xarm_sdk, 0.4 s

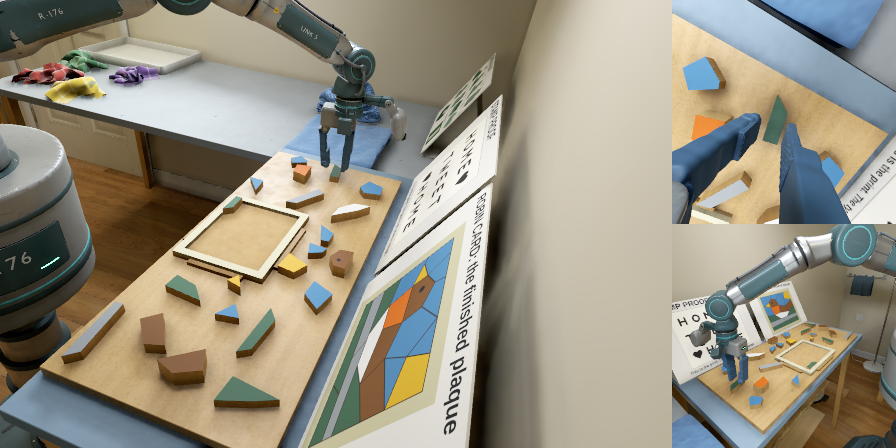R 409 632 57, 0 0 -100, 90 43 0, 30. Camera 887 -199 554, -41 71 -58, 83 55 9
arm.set_servo_cartesian([409.0, 632.1, 56.6, -179.8, 0.1, 115.4])
arm.set_gripper_position(284)

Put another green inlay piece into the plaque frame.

arm.set_servo_cartesian([408.1, 632.0, 48.3, -179.8, 0.1, 115.4])
